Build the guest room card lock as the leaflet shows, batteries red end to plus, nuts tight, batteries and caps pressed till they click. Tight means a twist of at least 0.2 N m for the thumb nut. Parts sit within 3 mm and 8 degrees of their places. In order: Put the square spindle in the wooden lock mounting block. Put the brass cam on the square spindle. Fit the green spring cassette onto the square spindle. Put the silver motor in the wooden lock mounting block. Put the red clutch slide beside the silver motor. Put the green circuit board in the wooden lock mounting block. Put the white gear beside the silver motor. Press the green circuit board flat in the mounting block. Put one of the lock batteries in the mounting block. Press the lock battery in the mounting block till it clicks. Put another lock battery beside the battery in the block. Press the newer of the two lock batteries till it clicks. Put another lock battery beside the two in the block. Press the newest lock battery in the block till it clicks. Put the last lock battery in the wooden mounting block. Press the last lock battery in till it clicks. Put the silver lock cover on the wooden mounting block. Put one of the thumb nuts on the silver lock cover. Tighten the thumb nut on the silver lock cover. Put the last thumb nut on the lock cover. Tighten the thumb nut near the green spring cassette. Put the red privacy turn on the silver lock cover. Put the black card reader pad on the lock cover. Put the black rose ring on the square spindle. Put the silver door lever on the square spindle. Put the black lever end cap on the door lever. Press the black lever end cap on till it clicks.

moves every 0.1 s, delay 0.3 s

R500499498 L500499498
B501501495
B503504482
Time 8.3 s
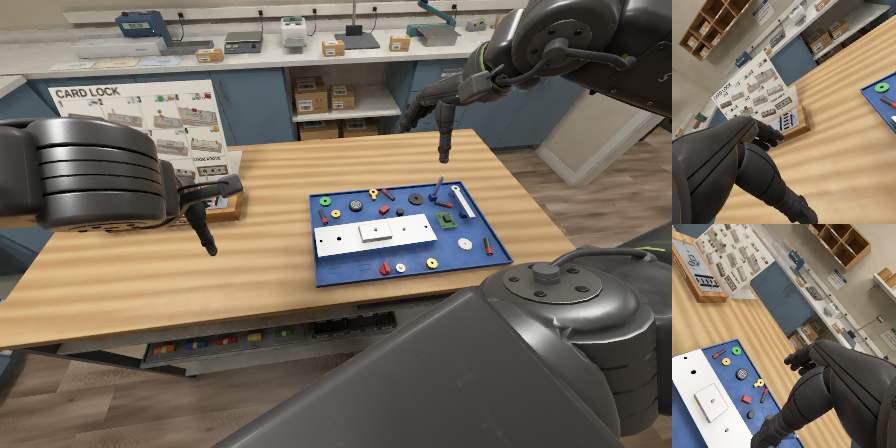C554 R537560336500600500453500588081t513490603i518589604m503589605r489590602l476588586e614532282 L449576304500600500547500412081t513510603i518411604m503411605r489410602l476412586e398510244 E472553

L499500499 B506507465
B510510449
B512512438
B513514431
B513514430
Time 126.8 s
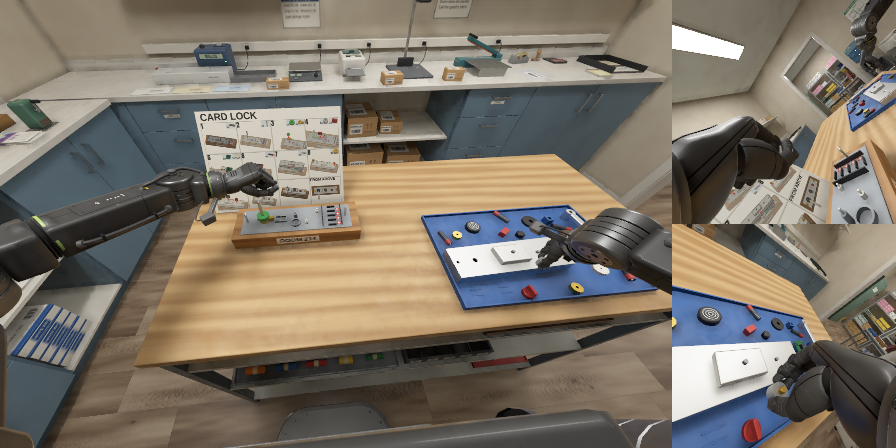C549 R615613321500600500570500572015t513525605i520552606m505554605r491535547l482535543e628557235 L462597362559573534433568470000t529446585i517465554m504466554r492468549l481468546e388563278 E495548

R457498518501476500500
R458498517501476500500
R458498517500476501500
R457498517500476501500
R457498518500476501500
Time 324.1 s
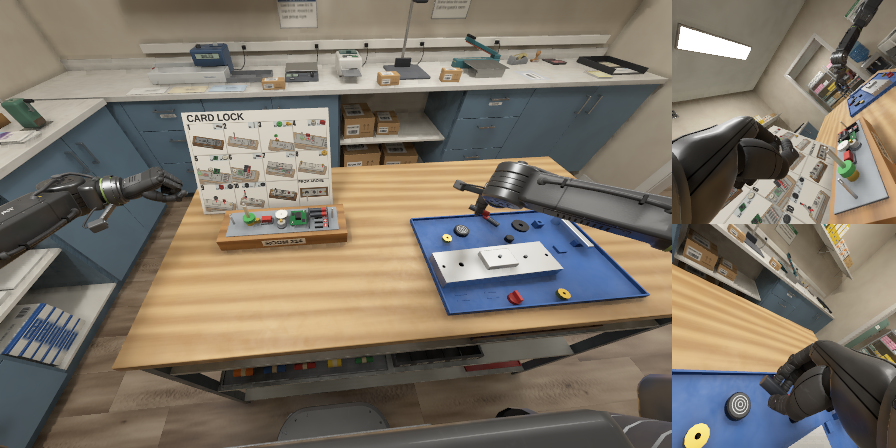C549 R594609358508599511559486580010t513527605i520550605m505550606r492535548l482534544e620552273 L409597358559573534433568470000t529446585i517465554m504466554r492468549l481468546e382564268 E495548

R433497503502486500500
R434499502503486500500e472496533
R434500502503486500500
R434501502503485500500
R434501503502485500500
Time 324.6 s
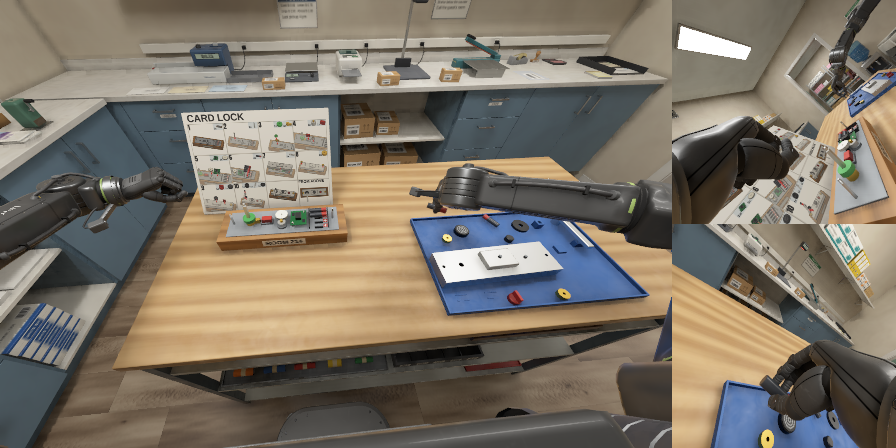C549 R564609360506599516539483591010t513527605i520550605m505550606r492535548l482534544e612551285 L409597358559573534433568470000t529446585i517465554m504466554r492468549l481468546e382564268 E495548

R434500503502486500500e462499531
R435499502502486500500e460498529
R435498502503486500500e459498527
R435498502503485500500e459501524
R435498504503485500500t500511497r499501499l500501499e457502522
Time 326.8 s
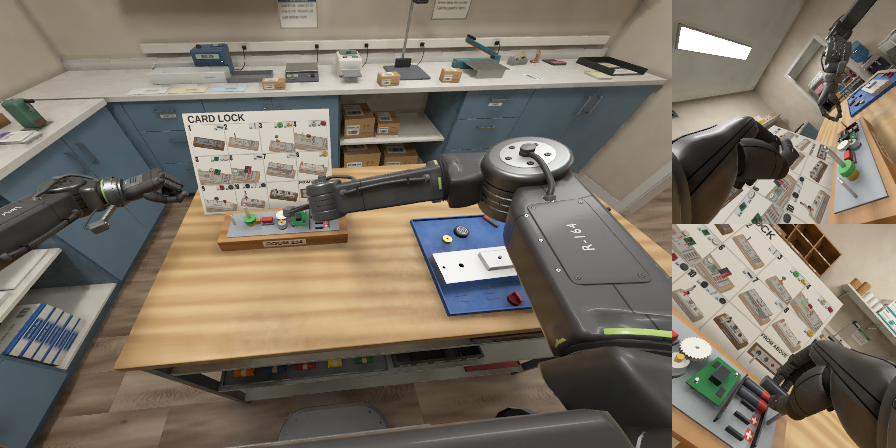C549 R490611364497596527492473596010t513527605i520550605m505550606r491535547l482535543e564553313 L409598358559573534433568470000t529446585i517465554m504466554r492468549l481468546e382564268 E495548

hold
R496507499
R491514498
R492519498
R495519498
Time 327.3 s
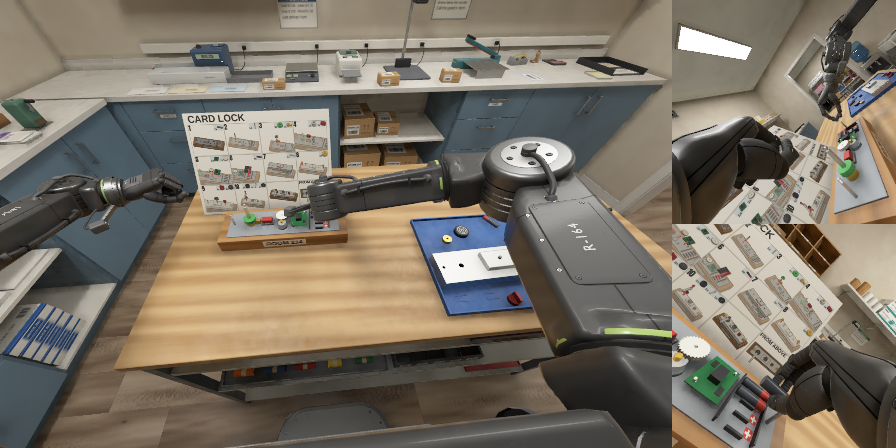C549 R490611364497596527492473596010t513527605i520550605m505550606r491535547l482535543e565553313 L409598358559573534433568470000t529446585i517465554m504466554r492468549l481468546e382564268 E495548

R499515498
R501511498
R502508498
R502506499
R501504499
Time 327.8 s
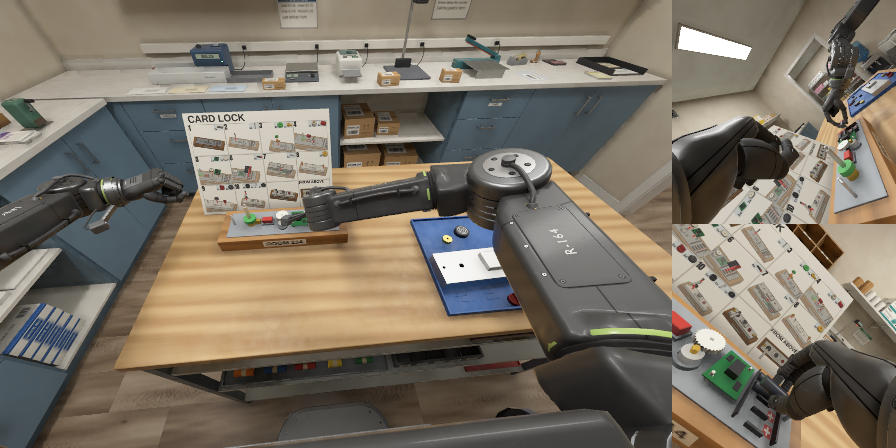C549 R487618364497596527492473596010t513527605i520550605m505550606r491535547l482535543e562558313 L409598358559573534433568470000t529446585i517465554m504466554r492468549l481468546e382564268 E495548

R501502499
hold
hold
hold
hold
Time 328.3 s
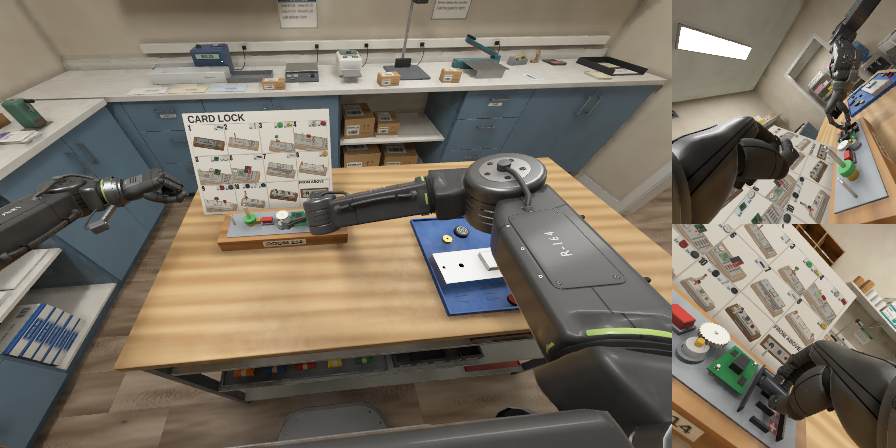C549 R488621364497596527492473596010t513527605i520550605m505550606r491535547l482535543e561559313 L409598358559573534433568470000t529446585i517465554m504466554r492468549l481468546e382564268 E495548

R501500500500500499500
R502501500
hold
R502501499500500499500
hold
R502501499500500499500
R501501499
R501502499
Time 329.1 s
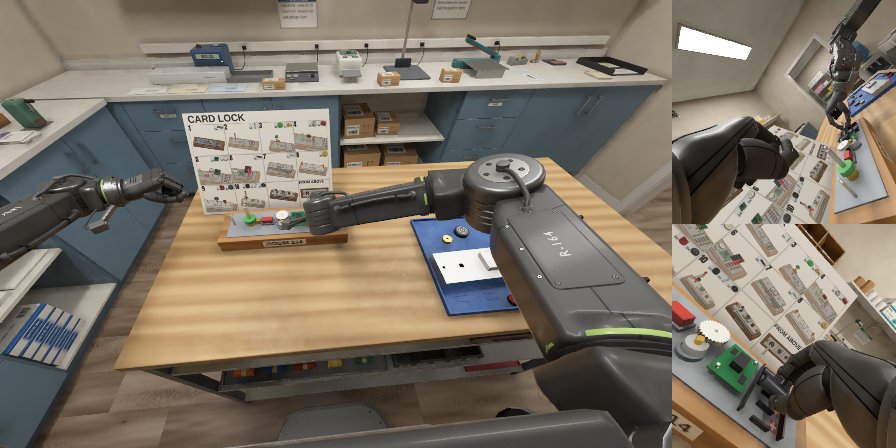C549 R488621364498596527491473596010t513527605i520550605m505550606r491535547l482535543e561560313 L409598358559573534433568470000t529446585i517465554m504466554r492468549l481468546e382564268 E495548

R500502499
R501502499
R501502498
R502502499e496499501
hold
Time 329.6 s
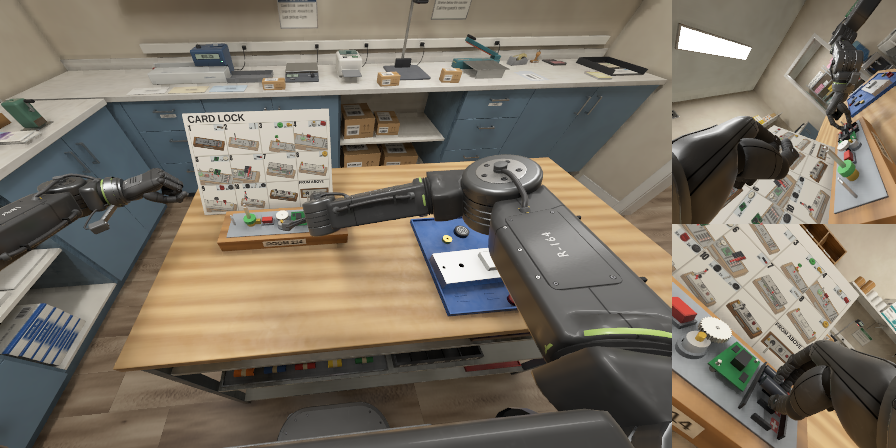C549 R488622364499596527491473596010t513527605i520550605m505550606r491535547l482535543e561560314 L409598358559573534433568470000t529446585i517465554m504466554r492468549l481468546e382564268 E495548

R502501500
R501501500m499493497r500501500
hold
R501501499
hold
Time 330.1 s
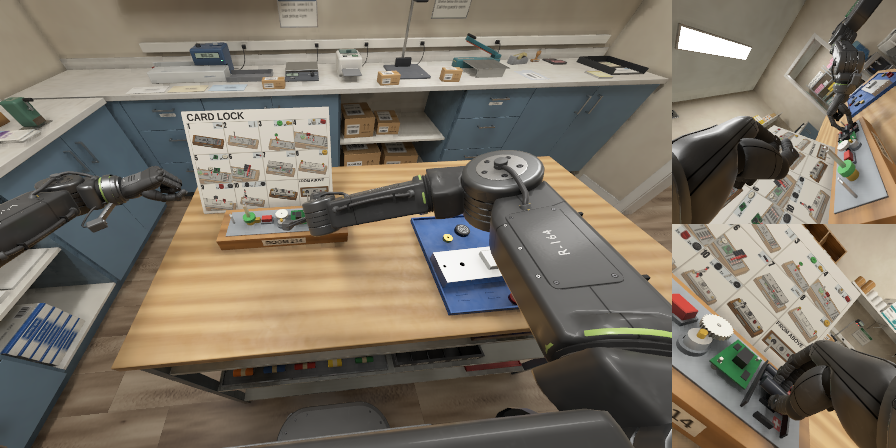C549 R488622364499596527491473596010t513527605i520550605m505550606r491535547l482535543e560558314 L409597358559573534433568470000t529446585i517465554m504466554r492468549l481468546e382563268 E495548

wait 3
R501500499
R500500499
hold
hold
R500501499
hold
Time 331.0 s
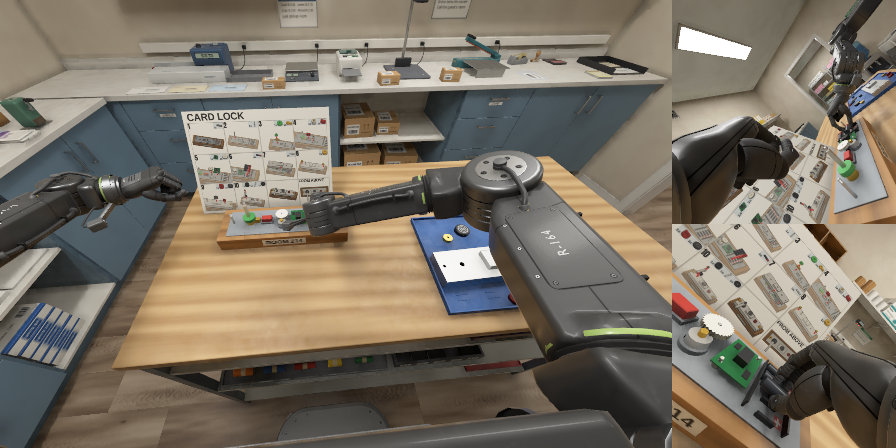C549 R488622364499596527491473596010t512527605i520550605m505550606r491536547l482535543e560559314 L409597358559573534433568470000t529446585i517465554m504466554r492468549l481468546e382563268 E495548

hold
hold
Rt501506498i499498499m500496498
Rt501500500i500500501m500499500
Rt500499500i500501500m500501500
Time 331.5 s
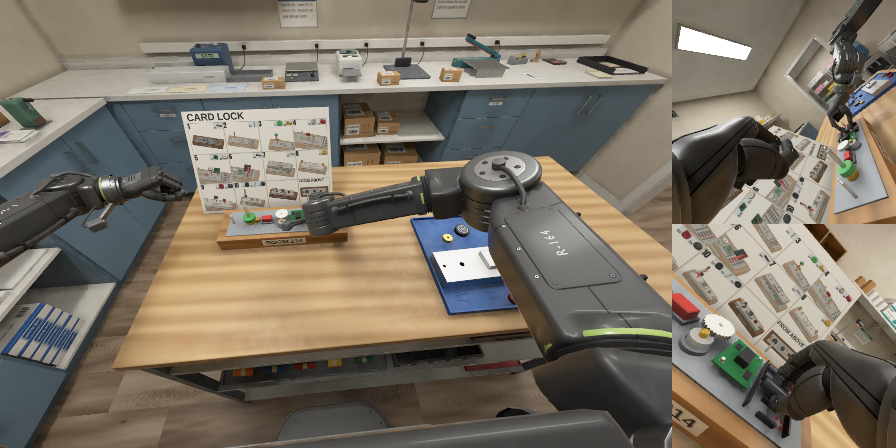C549 R487622364499596527491473596010t511528605i520550605m505550606r491536547l482535543e560559314 L409597358559573534433568470000t529446585i517465554m504466554r492468549l481468546e382563268 E495548

Rt500498500i500502500m500501500
Rt500498500i500503500m500502500
R501501500t500498500i501504500m500503500
Rt500497500i501506500m500505500
Rt500497500i501507501m500505500
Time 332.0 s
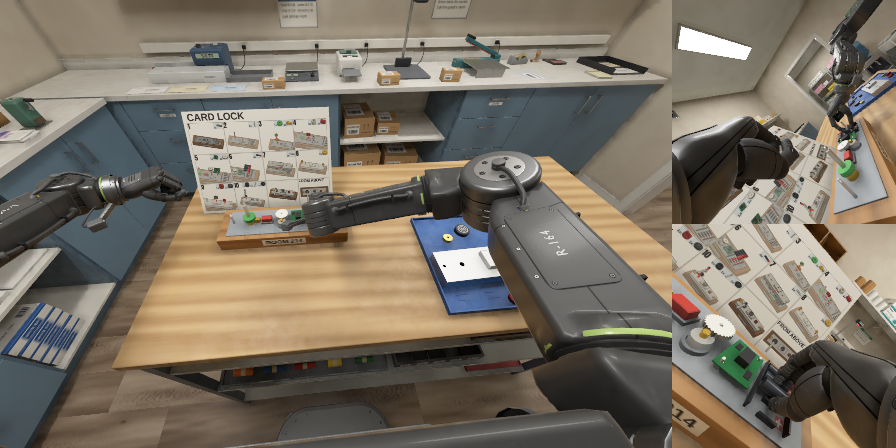C549 R487622364499596527491473596013t511525605i520551605m505551606r491536547l482535543e560559314 L409597358559573534433568470000t529446585i517465554m504466554r492468549l481468546e382563268 E495548

Ri501507501m500505501
Rt500499500i501507501m499505501
Ri501507501
Ri501507502
Rt500501500i501507502m500504501
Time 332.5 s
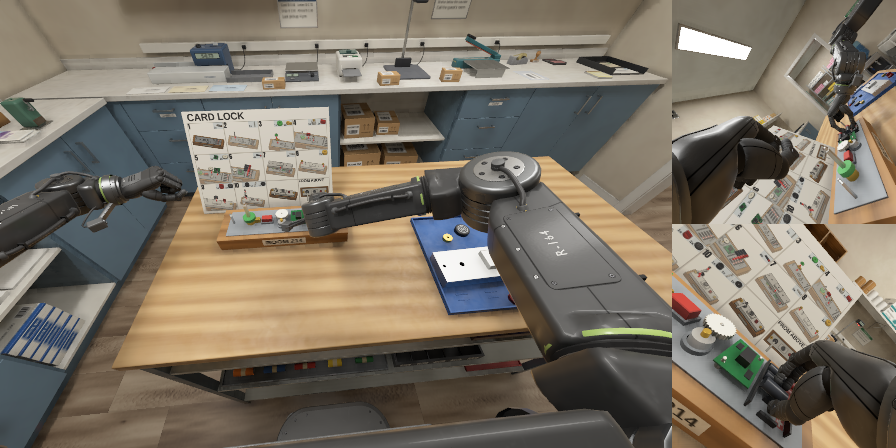C549 R487622364499596527491473596019t511522605i520553604m505554605r491536547l482535543e560559314 L409597358559573534433568470000t529446585i517465554m504466554r492468549l481468546e382563268 E495548

hold
Ri501507502
Ri501507502m500503502
Ri501508502
Rm501502502
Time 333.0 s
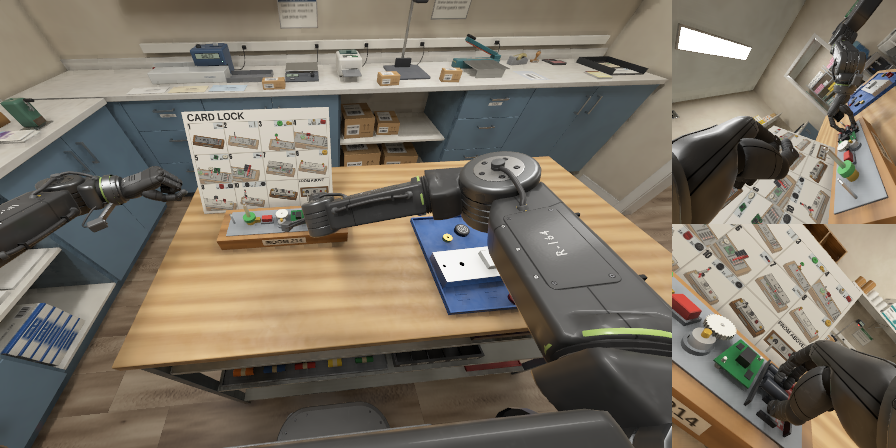C549 R487622364499596527491473596021t511522605i520554604m504556605r491536547l482535543e560559314 L409597358559573534433568470000t529446585i517465554m504466554r492468549l481468546e382563269 E495548

R501500500
R501498500
R501496499i500496499m500503501
R501494499i499493499
R501493499497500500500
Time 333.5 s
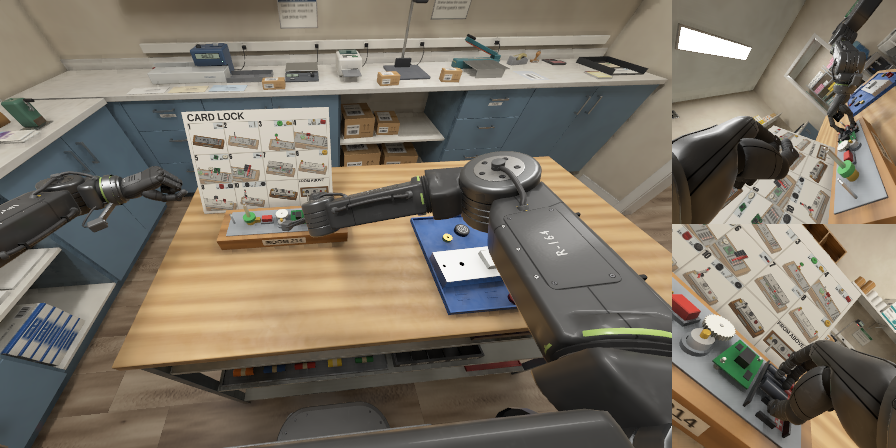C549 R487622364499596527491473596023t511522605i521561606m505555606r491536547l482535543e560559314 L409597358559573534433568470000t529446585i517465554m504466554r492468549l481468546e382563269 E495548

R502493499493500500500t501500500m500499499r500500502l500498502
R502494500490500500500r500500503l500499504
R502495501488500500500t501501500m501498499r500497504
R502495502488500500500r500498505l500500502
R502494502488500500500r500500503l500500501
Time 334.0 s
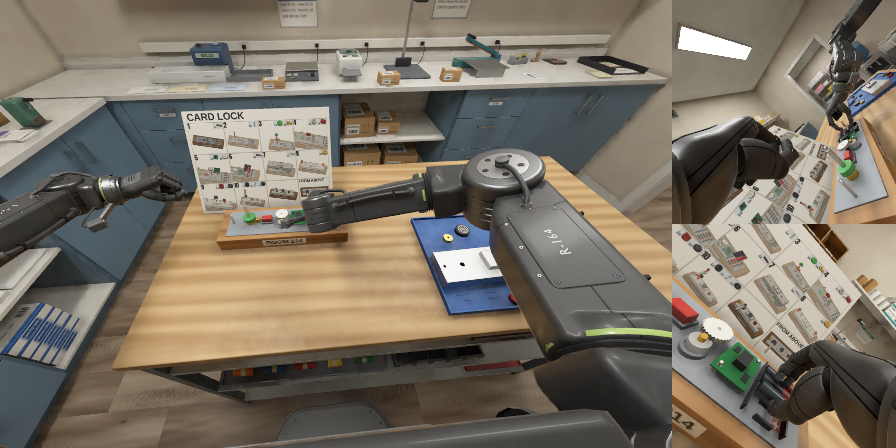C549 R488620364499597525491475597021t511522605i520555606m505557606r491536548l482534543e560558314 L409597358559573534433568470000t529446585i517465554m504466554r492468549l481468546e382563268 E495548

Rr500501503l500500501
R502496500495500500500r500500502l500500501
Rr500499502l500500501
Rl500500501
Rl501500501
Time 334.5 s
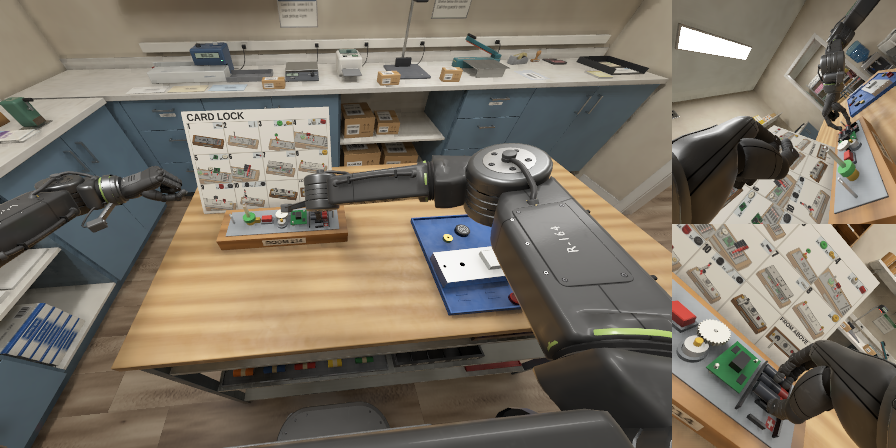C549 R488619364500600509491491599019t512523605i520555606m506556605r492535553l482533547e560556314 L409597358559573534433568470000t529446585i517465554m504466554r492468549l481468546e382563268 E495548

Rl501500501
R501500498t501506500i500494500m500494500l501499502
hold
Rt500506500i500494500m500494500
Rt500506500i500494500m500494500
Rt500505500i500494500m500494500
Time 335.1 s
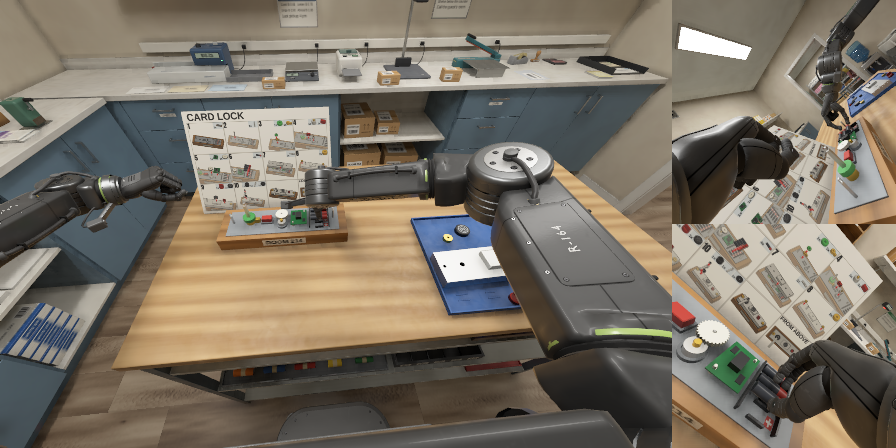C549 R488618364500600507491493599014t512526605i520552606m506553606r492534555l482533549e560555314 L409597358559573534433568470000t529446585i517465554m504466554r492468549l481468546e382563268 E495548

Rt500506500i500494500m500494500
Rt500503499i499497499m500498499
Rt500507497i499495498m499496498r500500499l500501499
Rt501512496i498493498m499494497r500500497l500500498
R502500499
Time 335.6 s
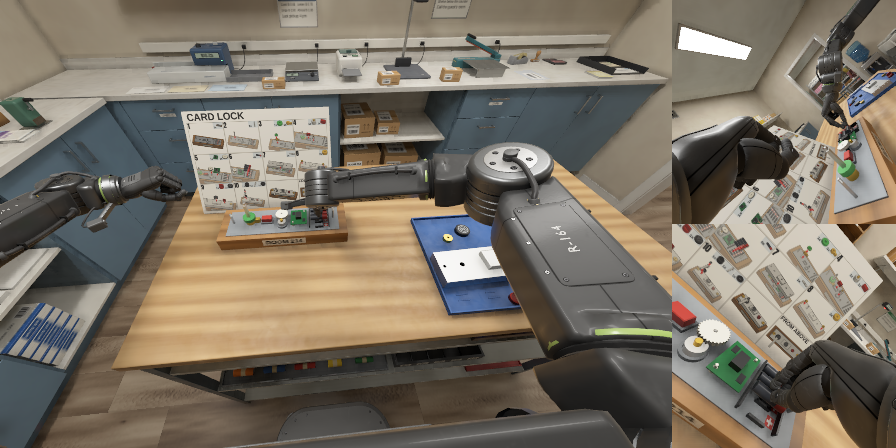C549 R488618364500600507491493599000t513534605i520544606m506544606r492534555l482532550e560555314 L409597358559573534433568470000t529446585i517465554m504466554r492468549l481468546e382563268 E495548

R502501499l501500498
Rr500500498l501500498
R501502499t501508497i499496498m500496498r500500498
Rt501507497r500500498l500500498
R500502500t501508497r500500498
R500502500t501510496i499495498m499495498r500501498l500501498e497499500
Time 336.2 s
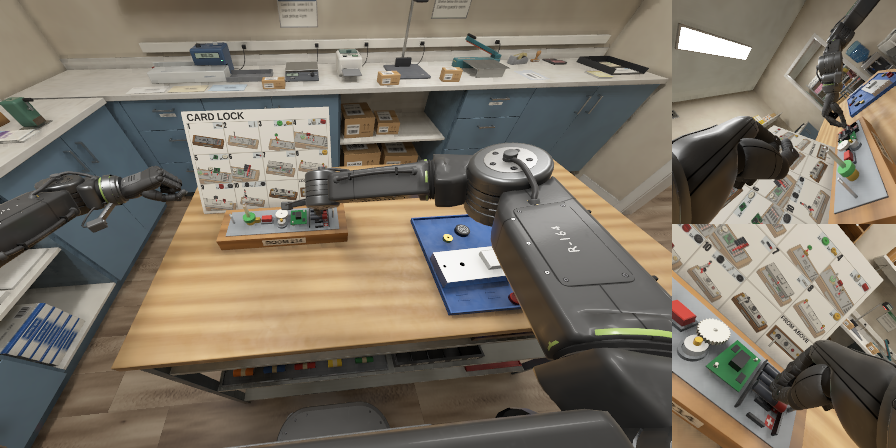C549 R488619364500600507491493599000t512537604i520542605m505542605r492534553l483533548e560556314 L409597358559573534433568470000t529446585i517465554m504466554r492468549l481468546e382563268 E495548

Rr500501498
R501502499t501507498m500496499
Rr500501499l500501500
R501503499r500501500
R501503499m500497498
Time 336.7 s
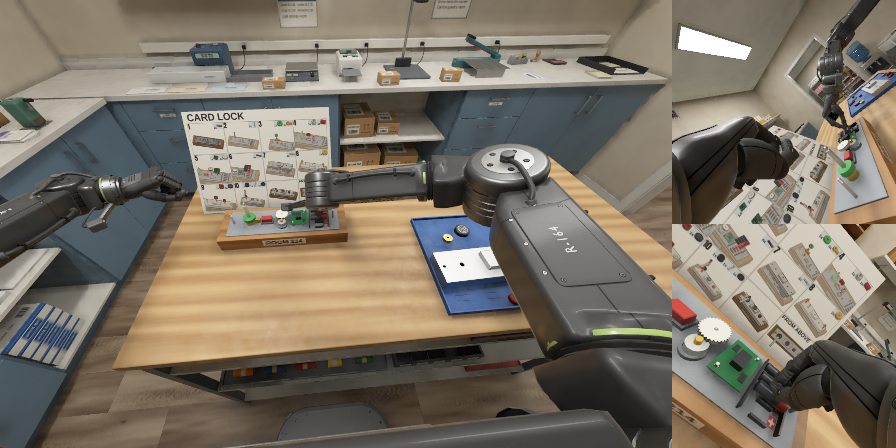C549 R488620364500600507491493599000t512537604i520542605m504542605r492534549l482534544e560556314 L409597358559573534433568470000t529446585i517465554m504466554r492468549l481468546e382563268 E495548

R501504498
R501504498
R501505498
R501505499r500500501
R501505499
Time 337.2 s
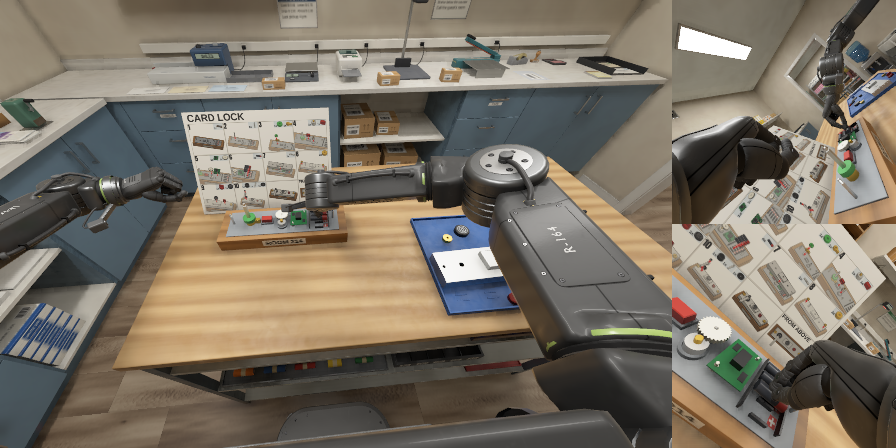C549 R488621365500600507491493599000t513536605i520541605m505541605r492535549l482534544e559556314 L409597358559573534433568470000t529446585i517465554m504466554r492468549l481468546e382564268 E495548

R501506499
hold
R501507499
R501508499
Rt501507497i499497499
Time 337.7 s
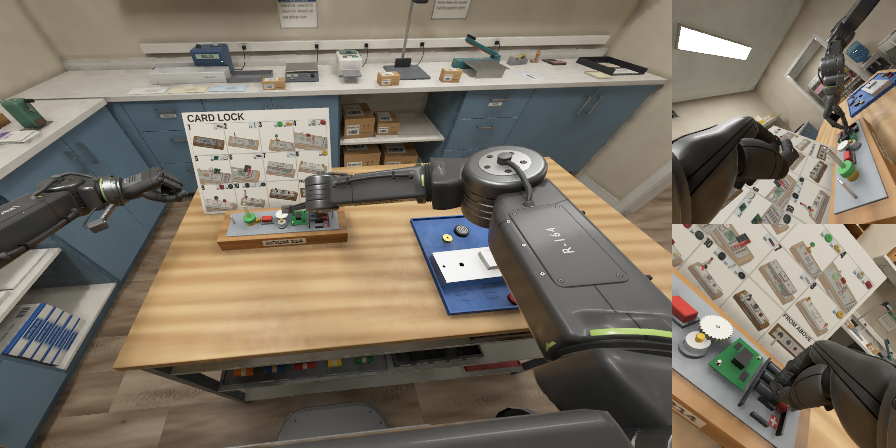C549 R488621365500600507491493599000t513536605i520541605m505541604r492535550l482535545e559557314 L409597358559573534433568470000t529446585i517465554m504466554r492468549l481468546e382564269 E495548

Rt501508497
Rt501510496i498496498m499497499r500500499
Rt501511496i498495498m499496499r499501498l500500499
Rt501508498i499496499m500498500
Ri499496499
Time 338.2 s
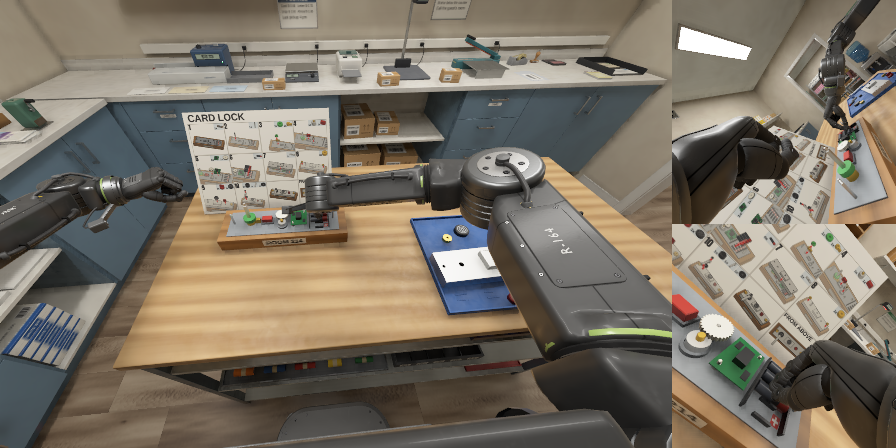C549 R488622365500600507491493599000t512536604i520541605m505541604r492535549l482535544e559557314 L409597358559573534433568470000t529446585i517465554m504466554r492468549l481468546e382564269 E495548

Rr500500501l500500501
R502505499t501505498i499498499r500499502
R501503499r500499503l501499502
R502501499
R502498499t501508497i499498499m500498500l500499502
R502492499t501509497i499498499m500498500l500500501
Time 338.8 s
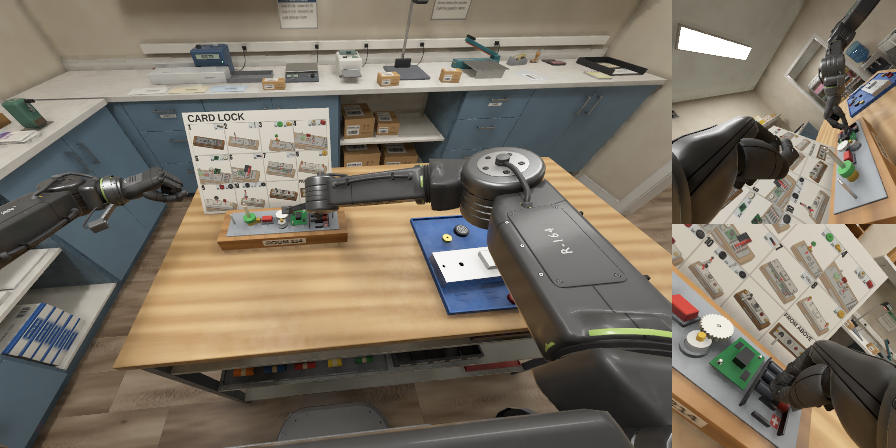C549 R488622365500600507491493599000t513536605i520541605m505541604r491535550l482534545e559557314 L409597358559573534433568470000t529446585i517465554m504466554r492468549l481468546e382564269 E495548

R501486499r500500499l500501500
R501486499t501508498
Rt501507498i500499500m499498499l501500500
Rt501506498r500500501l500499500
Rt501505498i499500500m500499499r500500502l500499501
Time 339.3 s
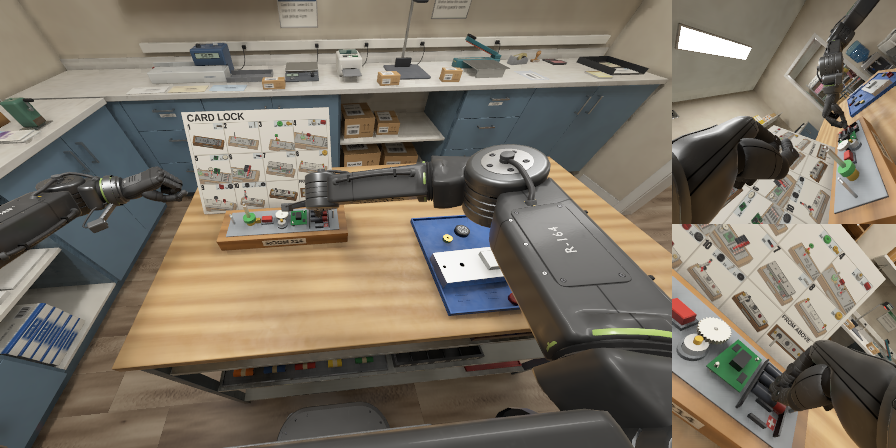C549 R488619364500600507491493599000t512535605i519540605m506541605r491535551l482534546e560556314 L409597358559573534433568470000t529446585i517465554m504466554r492468549l481468546e382564268 E495548

Rt501506498i499499499m500498499l500499502
Rt501507498i499497499m500497499l500500501
Rt501508498
Rt501507498i500498499r500500499
Rt501504499i500499500m500499499r500499500
R502496499t500503499i499500500
R504488498t500498500i501507502m500504500r500500501l501500501
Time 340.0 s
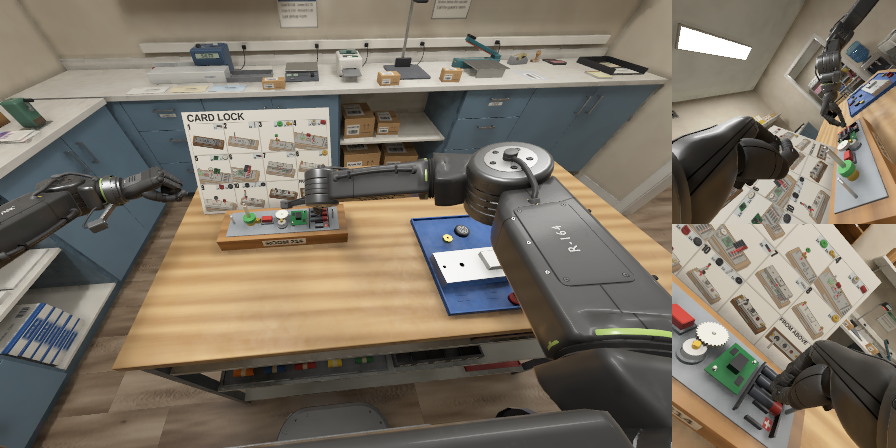C549 R488618364500600507491493599000t512536605i520541605m505542605r491535552l482533547e560555314 L409597358559573534433568470000t529446585i517465554m504466554r492468549l481468546e382564268 E495548

R507480498t500491500i500510501m500511500r500500502l500500501e506487499
R509477498t500487500i501513500m500514500l500499502
R509479498i499507499r500500502l500500501
R508484498i500509499m500505500l500500501
R507488498i500504499r500500501l500500501
R506491498
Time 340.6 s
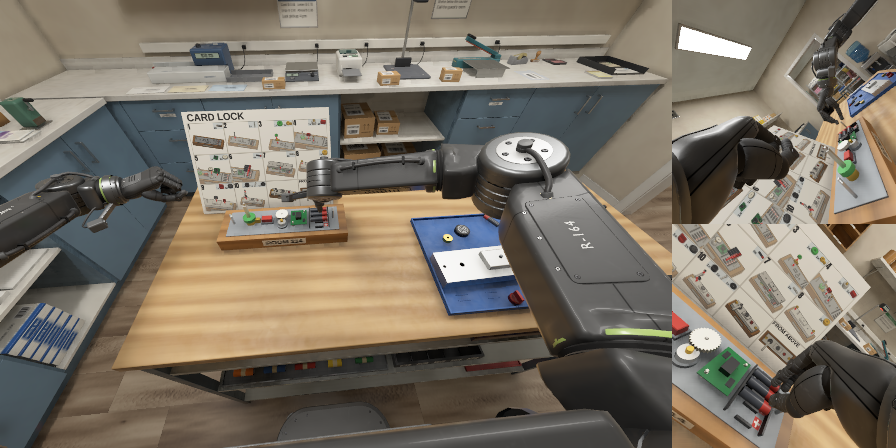C549 R489613364500600507491493599009t513529605i520549607m505551605r491534554l482533548e562552313 L409597358559573534433568470000t529446585i517465554m504466554r492468549l481468546e382563268 E495548

R504494497
R503496498
hold
hold
hold
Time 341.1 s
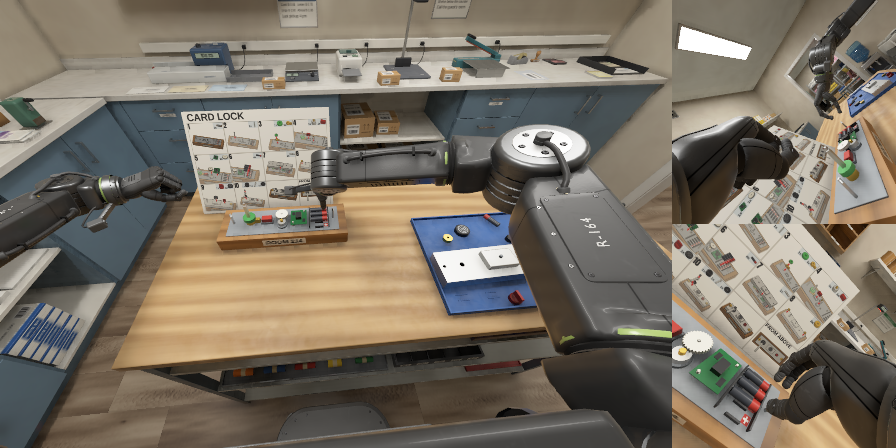C549 R492608364500600507491493599021t513523605i520556605m505556605r491534555l482533550e565549313 L409597358559573534433568470000t529446585i517465554m504466554r492468549l481468546e382563268 E495548

B500499500
B500493500
B500484500
B500474500
B500464500
B500454500
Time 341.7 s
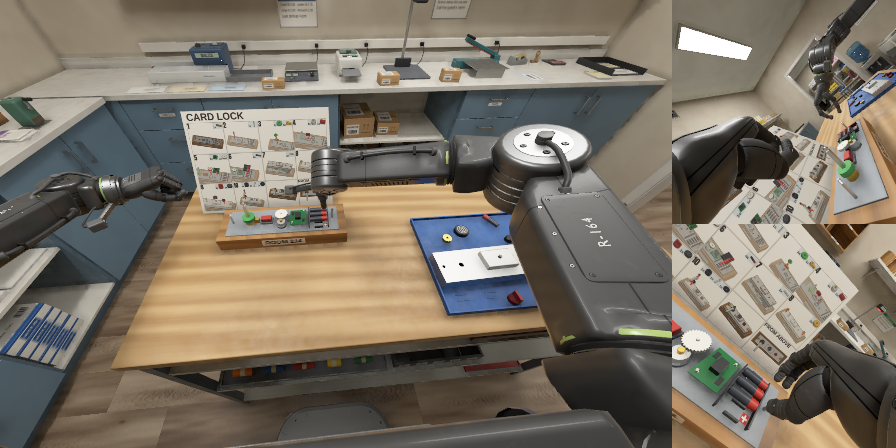C549 R492608364500600507491493599021t513523605i520556605m505556605r491534555l482533550e566549313 L409597358560573534433568470000t529446585i517465554m504466554r492468549l481468546e383563268 E495548

B500446500
B500440499
B500435499
B501431500
B501428500
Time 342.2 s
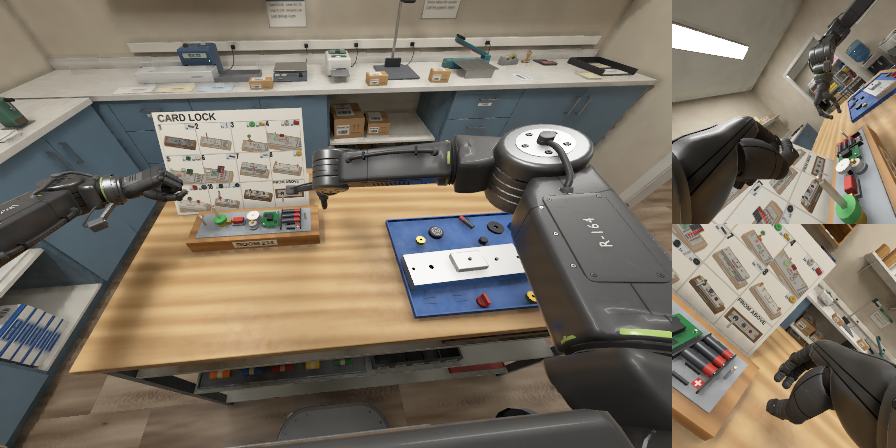C549 R493608364500600507491493599021t513523605i520556605m505556605r491534555l482533550e563549313 L410597358559573534433568470000t529446585i517465554m504466554r492468549l481468546e379563268 E495548

B500427500
B500428499
B500431500
B500435500
B500440500
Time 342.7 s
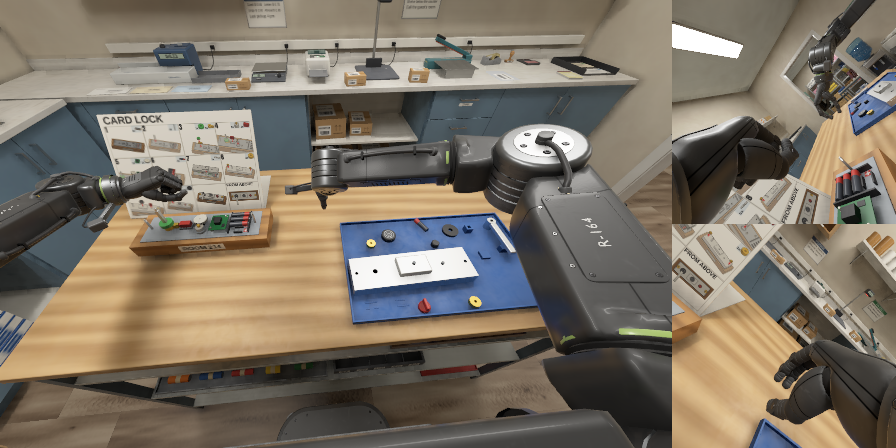C549 R492608364500600507491493599021t513523605i520556605m505556605r491534555l482533550e561549312 L409597358559573534433568470000t529446585i517465554m504466554r492468549l481468546e378563267 E495548

B500447499
B500455500
B500464500
B500474500
B500484500
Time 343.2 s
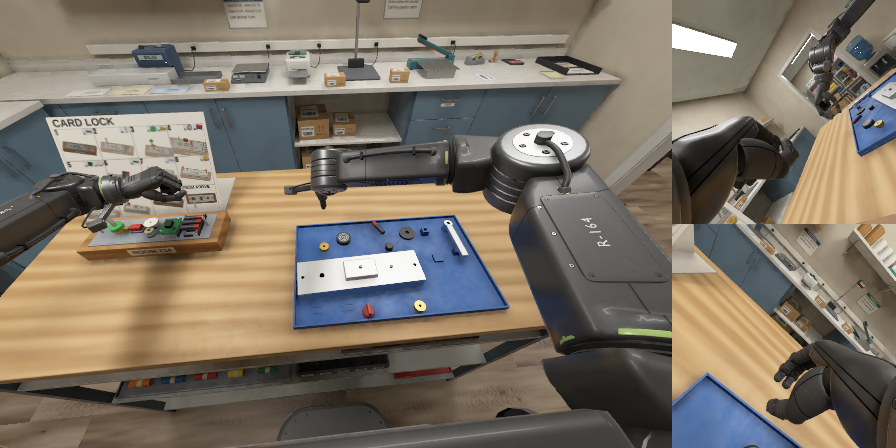C549 R491608364499600507491493599021t513523605i520556605m505556605r491534555l482533550e564549313 L409597358559573534433568470000t529446585i517465554m504466554r492468549l481468546e381563268 E495548

hold
hold
hold
hold
hold
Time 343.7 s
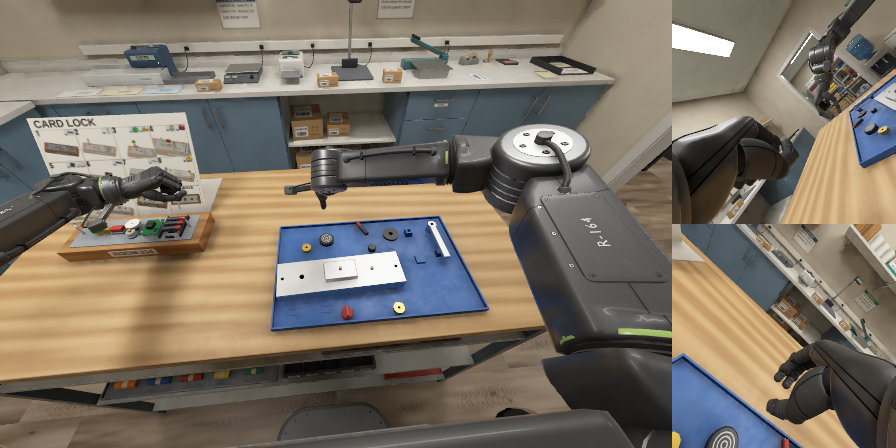C549 R491608364499600507491493599021t513523605i520556605m505556605r491534555l482533550e564549313 L409597358559573534433568470000t529446585i517465554m504466554r492468549l481468546e381563268 E495548

hold
hold
hold
hold
hold
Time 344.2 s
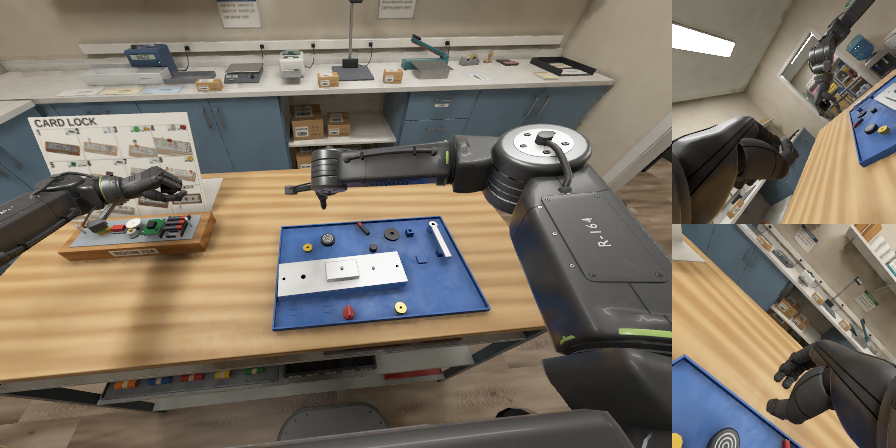C549 R492608364500600507491493599021t513523605i520556605m505556605r491534555l482533550e565549313 L409597358559573534433568470000t529446585i517465554m504466554r492468549l481468546e382563268 E495548

hold
R506501499500492500500
R510503499499485499500
R513504499498478498500
R515504499498476498500
